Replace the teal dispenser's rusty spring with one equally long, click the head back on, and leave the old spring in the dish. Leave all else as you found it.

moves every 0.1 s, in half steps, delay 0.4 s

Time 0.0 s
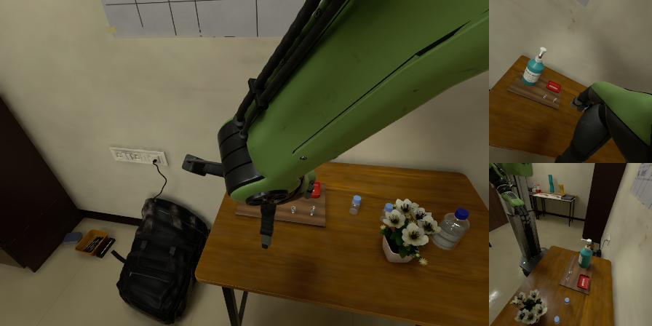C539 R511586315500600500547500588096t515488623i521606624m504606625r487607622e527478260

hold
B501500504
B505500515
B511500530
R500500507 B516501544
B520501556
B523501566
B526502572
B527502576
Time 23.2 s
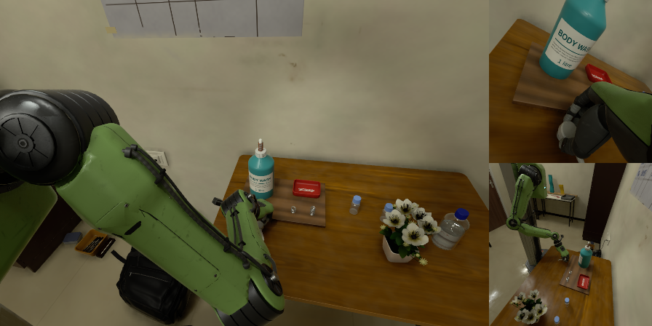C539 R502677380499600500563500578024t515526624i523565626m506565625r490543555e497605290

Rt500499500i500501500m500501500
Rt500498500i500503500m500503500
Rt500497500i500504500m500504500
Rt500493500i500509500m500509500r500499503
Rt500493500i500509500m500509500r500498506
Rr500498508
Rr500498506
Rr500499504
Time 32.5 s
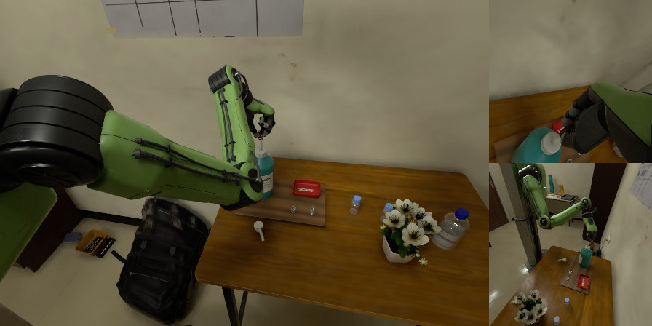C539 R506613423500600501591500542009t515534624i523557625m506559625r490543556e492599346

hold
hold
R509498501500504500500
R521494501501510498500
R536492504503516499500
R547492501503520499500
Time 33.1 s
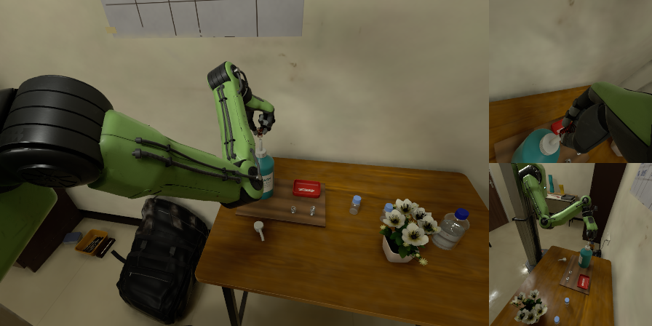C539 R506612423500600501591500541009t515534624i523557625m506559625r490543556e492598347

R552500497500522500500
R550512492497522501500
R553528491494522501500
R556542493496520500500
R560558498498516499500
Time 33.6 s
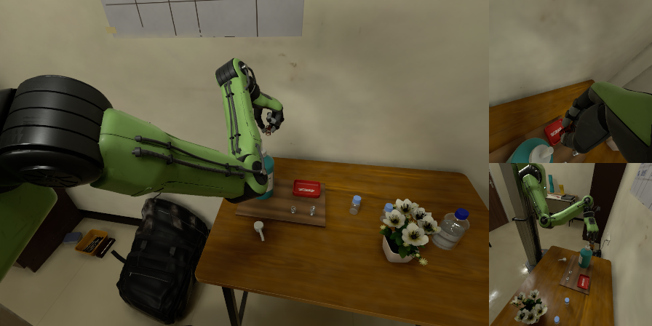C539 R515610423500600502596500527009t515534624i523557625m506559625r490543556e496595348

R564568500501514498500
R567574500501512498500
R568574498503510499500
R563570495503506499500
R558566492503504499500
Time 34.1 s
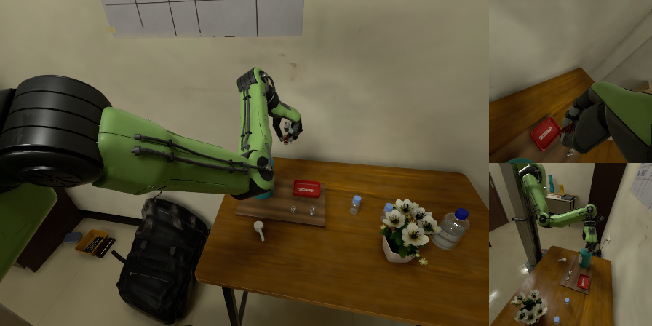C539 R531623422499600499599501511009t515534624i523557625m506559625r490543556e498593348

R548564488
R538564489
R525568490502498501500
R516568494503496502500
R509564496505496503500
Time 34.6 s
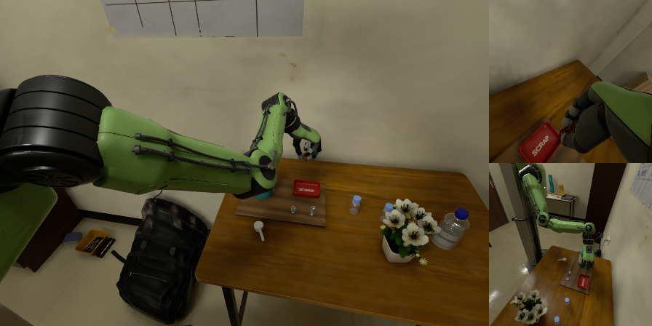C539 R546641421499600500600501505009t515534624i523557625m506559625r490543556e499592348

R506558499505496503500t501508498m500495498
R504550498505496503500i500497500
R504542498505496503500
R504534498
R502528497503496502500
